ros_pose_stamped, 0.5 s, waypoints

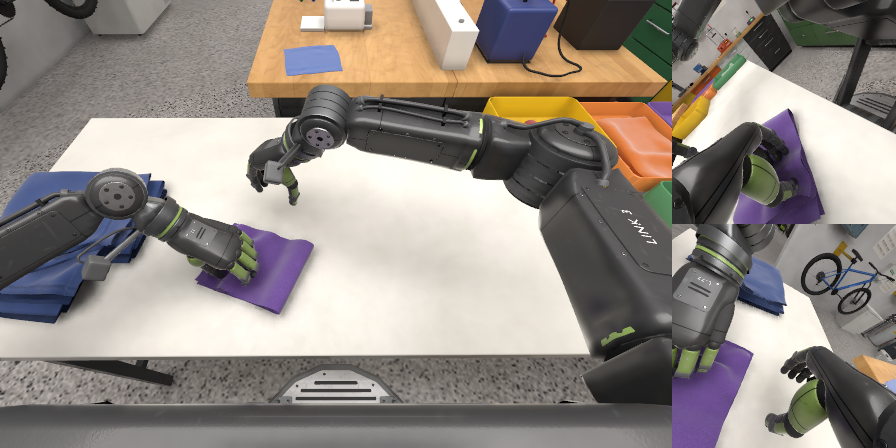R 467 119 84, 0 3 -100, 48 88 2, 61, tips 15 9 124, 21 85 125, 4 85 125, -13 85 121, -27 86 109. L 318 198 19, 0 -2 -100, 20 98 -2, 35, tips 16 -24 124, 21 -75 125, 4 -73 125, -13 -70 122, -27 -72 109. Base. Head 0 55. Camera 94 2 510, 57 0 -82, 0 -100 0
right_pose: {position: {x: 0.4670, y: 0.1187, z: 0.0838}, orientation: {x: -0.248, y: -0.969, z: -0.013, w: 0.005}}
right_gripper: {position: 0.0609}
right_thumb: {thumb_x: 0.0147, thumb_y: 0.0090, thumb_z: 0.1244}
right_index: {index_x: 0.0209, index_y: 0.0848, index_z: 0.1255}
right_middle: {middle_x: 0.0037, middle_y: 0.0849, middle_z: 0.1251}
right_ring: {ring_x: -0.0126, ring_y: 0.0851, ring_z: 0.1214}
right_little: {little_x: -0.0271, little_y: 0.0859, little_z: 0.1090}
left_pose: {position: {x: 0.3185, y: 0.1976, z: 0.0187}, orientation: {x: -0.099, y: -0.995, z: 0.011, w: 0.000}}
left_gripper: {position: 0.0348}
left_thumb: {thumb_x: 0.0155, thumb_y: -0.0241, thumb_z: 0.1240}
left_index: {index_x: 0.0206, index_y: -0.0751, index_z: 0.1252}
left_middle: {middle_x: 0.0038, middle_y: -0.0727, middle_z: 0.1250}
left_ring: {ring_x: -0.0127, ring_y: -0.0700, ring_z: 0.1217}
left_little: {little_x: -0.0272, little_y: -0.0721, little_z: 0.1091}
base: {forward: 0.0000, left: 0.0000, turn_left: 0.000}
head: {pan: -0.001, tilt: 0.961}

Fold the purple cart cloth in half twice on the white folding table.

right_pose: {position: {x: 0.4543, y: 0.0725, z: 0.0934}, orientation: {x: -0.401, y: -0.916, z: -0.013, w: 0.024}}
right_gripper: {position: 0.0725}
right_thumb: {thumb_x: 0.0147, thumb_y: 0.0028, thumb_z: 0.1244}
right_index: {index_x: 0.0209, index_y: 0.0907, index_z: 0.1255}
right_middle: {middle_x: 0.0037, middle_y: 0.0910, middle_z: 0.1251}
right_ring: {ring_x: -0.0126, ring_y: 0.0907, ring_z: 0.1214}
right_little: {little_x: -0.0280, little_y: 0.0928, little_z: 0.1076}
left_pose: {position: {x: 0.3181, y: 0.1988, z: 0.0188}, orientation: {x: -0.099, y: -0.995, z: 0.024, w: 0.003}}
left_gripper: {position: 0.0342}
left_thumb: {thumb_x: 0.0156, thumb_y: -0.0236, thumb_z: 0.1240}
left_index: {index_x: 0.0206, index_y: -0.0749, index_z: 0.1251}
left_middle: {middle_x: 0.0038, middle_y: -0.0722, middle_z: 0.1250}
left_ring: {ring_x: -0.0127, ring_y: -0.0676, ring_z: 0.1217}
left_little: {little_x: -0.0272, little_y: -0.0697, little_z: 0.1091}
base: {forward: -0.0001, left: 0.0000, turn_left: 0.000}
